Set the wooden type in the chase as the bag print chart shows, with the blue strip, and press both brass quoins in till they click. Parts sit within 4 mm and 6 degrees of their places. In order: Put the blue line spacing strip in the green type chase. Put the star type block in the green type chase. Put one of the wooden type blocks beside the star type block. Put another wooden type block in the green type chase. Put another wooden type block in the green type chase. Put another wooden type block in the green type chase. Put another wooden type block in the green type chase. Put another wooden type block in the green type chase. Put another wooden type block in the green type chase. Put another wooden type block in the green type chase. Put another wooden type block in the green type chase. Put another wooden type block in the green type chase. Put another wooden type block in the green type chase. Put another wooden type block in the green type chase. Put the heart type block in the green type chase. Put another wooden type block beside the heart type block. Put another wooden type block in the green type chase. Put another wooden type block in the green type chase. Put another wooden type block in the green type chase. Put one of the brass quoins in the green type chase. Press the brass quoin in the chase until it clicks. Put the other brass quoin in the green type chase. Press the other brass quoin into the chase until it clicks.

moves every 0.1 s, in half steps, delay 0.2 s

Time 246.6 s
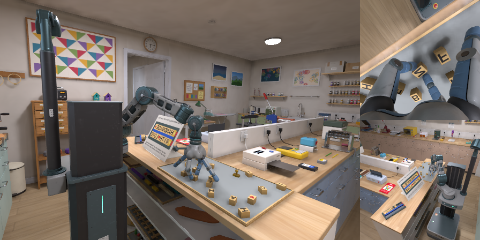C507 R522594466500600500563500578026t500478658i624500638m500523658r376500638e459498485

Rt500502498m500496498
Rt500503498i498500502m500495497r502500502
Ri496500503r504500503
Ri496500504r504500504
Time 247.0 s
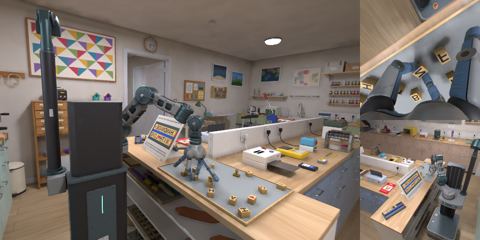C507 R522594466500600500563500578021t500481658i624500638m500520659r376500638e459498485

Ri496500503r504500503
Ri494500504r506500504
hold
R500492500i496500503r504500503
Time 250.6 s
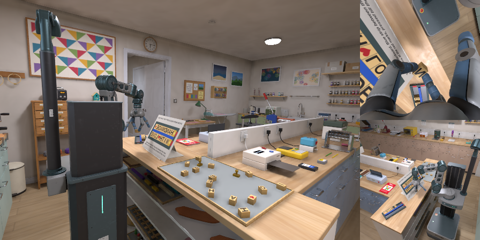C507 R421561590500600499419501559020t500481658i614500646m500520658r386500646e391481524

R493542618502522500500
R503548620502540500500
R511552618504554499500
R514552613504560499500
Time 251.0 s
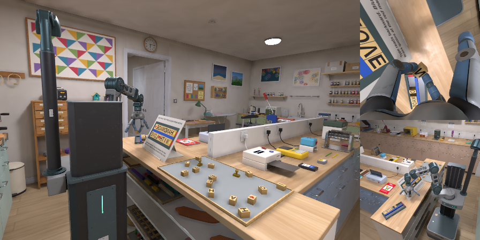C507 R417569614500600499421501561020t500481658i614500646m500520658r386500646e395482547

R517550605504564499500
R518546592502558500500
R517538574504550499500
R513528555504538499500
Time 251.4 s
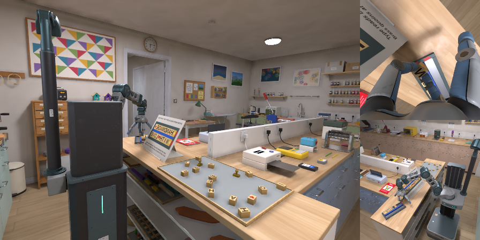C507 R419580637500600499453501588020t500481658i614500646m500520658r386500646e398491570

R509516535502524500500
R508508519502514500500
R505504507
hold
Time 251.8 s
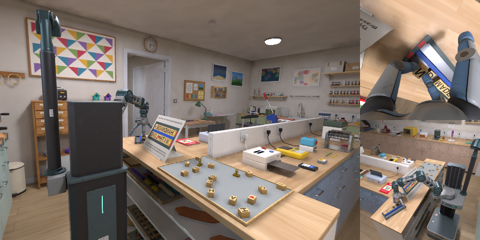C507 R421585647500600499474501597020t500481658i614500646m500520658r386500646e400500581

hold
hold
hold
hold
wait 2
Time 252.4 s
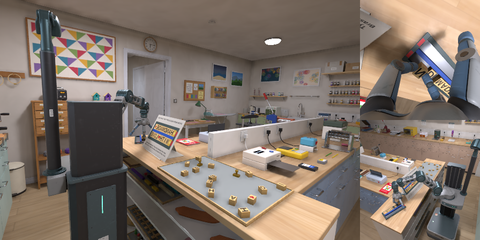C507 R422585648500600500476500597020t500481658i614500646m500520658r386500646e400500582

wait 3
R500510500
R500522500
R500526500
R500520500
R496512499
R493508497
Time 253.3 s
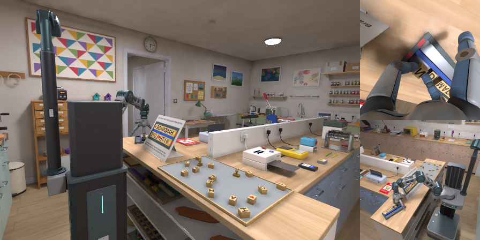C507 R422589648500600500476500597020t500481658i614500646m500520658r386500646e401501583

R496508499
R498510500
R500512502
R499512504
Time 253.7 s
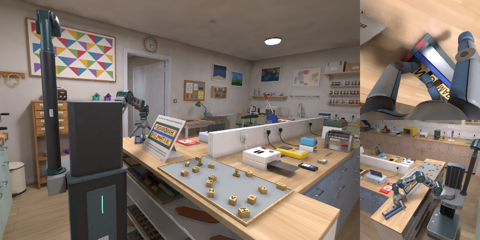C507 R421591648500600500476500597020t500481658i614500646m500520658r386500646e400501583

R498510513
R497506517
R496504519
R495500517
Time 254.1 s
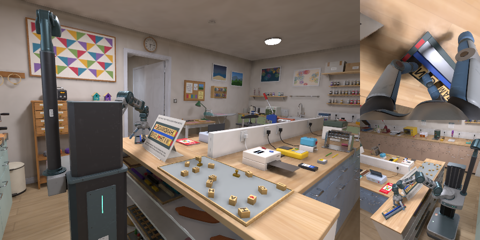C507 R421594649500600500476500597020t500481658i614500646m500520658r386500646e401503584

R494500513
R498500511
hold
hold
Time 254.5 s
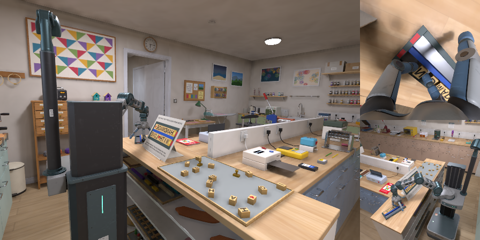C507 R420594652500600500476500597020t500481658i614500646m500520658r386500646e400506587

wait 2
Rt500503499m500497499
Rt500501500m500499500
Rt500499500m500501500
Rt500497500m500503500
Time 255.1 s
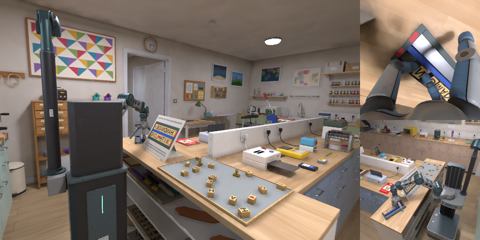C507 R420594653500600500476500597020t500481658i614500646m500520658r386500646e400506587

Rt500495500m500504500
hold
Rm500503500
hold
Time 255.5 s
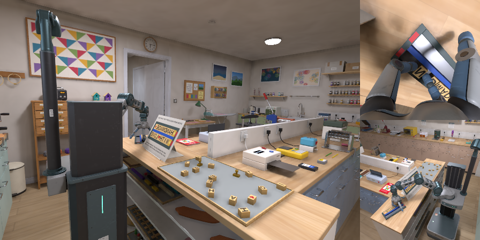C507 R420594653500600500476500597026t500478658i614500646m500522658r386500646e400506587

hold
hold
R498486500m500501500
R498468500
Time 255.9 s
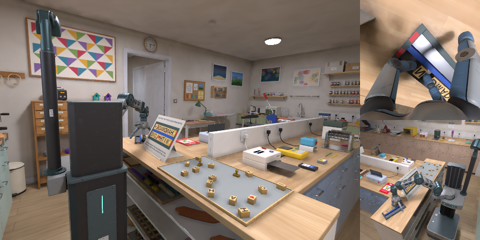C507 R420594653500600500476500597030t500475658i614500646m500524658r386500646e400506587

R499448496500498498500i504500497m500500499r496500497
R500436488500494498500t500503499i510500492m500498499r490500492
R494442471500484500500t500502499
R491456447498470500500m500498500
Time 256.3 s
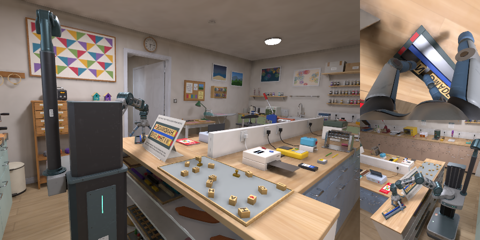C507 R420588653500600500476500597031t500475658i615500646m500525658r385500646e399504586

R488460419498456500500
R484456397500446500500
R485454383498444500500
R488456380498444500500
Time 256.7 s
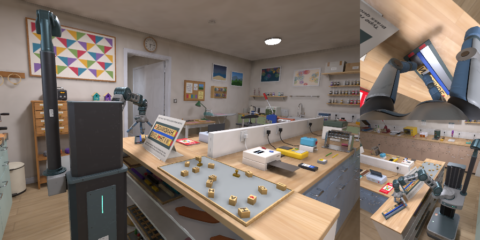C507 R418578642501600500456500590027t500477657i624500638m500523657r376500638e397494575

R493460381498450500500e493462385
R497460380496460501500e495474383
R506464378496476501500
R515470381
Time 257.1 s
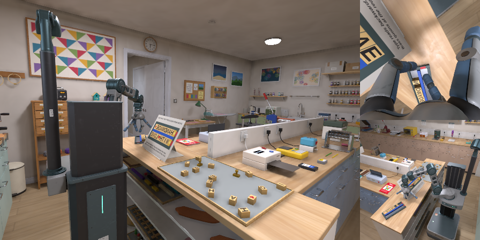C507 R416569618501600502425500566027t500477657i624500638m500523657r376500638e394482551

R530478382496516503500
R544486383496538503500
R555492389498554500500
R561498394498564500500
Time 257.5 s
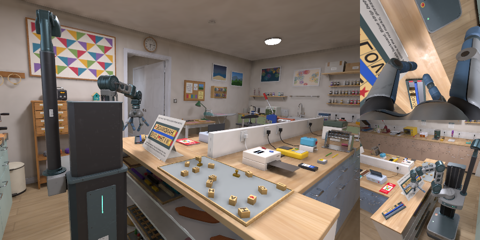C507 R419562593500600501421500561027t500477657i624500638m500523657r376500638e391481527

R564502402498570500500
R567506405498572500500
R569508407498572500500
R573510406498570500500
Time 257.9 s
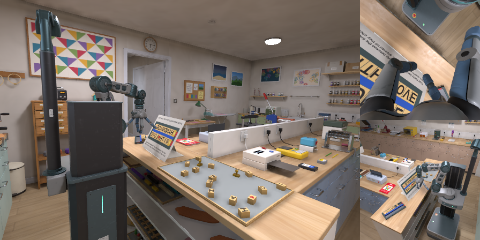C507 R431562570500600501454499589027t500477657i624500638m500523657r376500638e386484514

R575514406498570500500
R577514405498570500500
R579514403498570498500
R581516402498570498500
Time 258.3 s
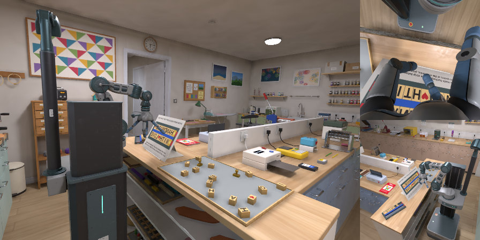C507 R446564550500600501503499600027t500477657i624500638m500523657r376500638e385485514

R581516404498570498500
R581516404500568498500
R581516404500568498500
R581518402500568500500
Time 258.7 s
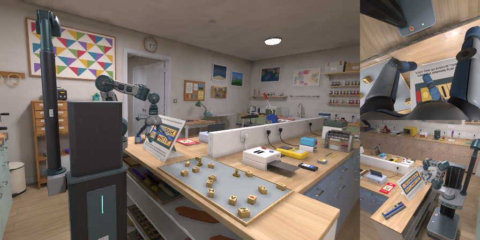C507 R462567530500600500552500585027t500477657i624500638m500523657r376500638e394482517

R581518404498568498500
R583518404498568498500
R581518404500568498500
R583518404500568498500
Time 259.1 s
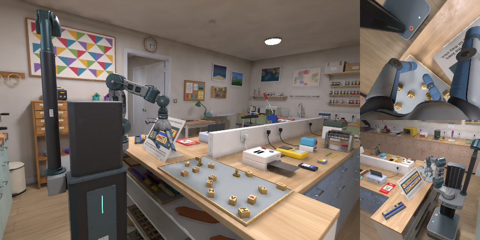C507 R479571509499600500587500550027t500477657i624500638m500523657r376500638e412481515

R583518404500566498500
R581518406500566498500
R578516409498564498500
R573516416498560498500
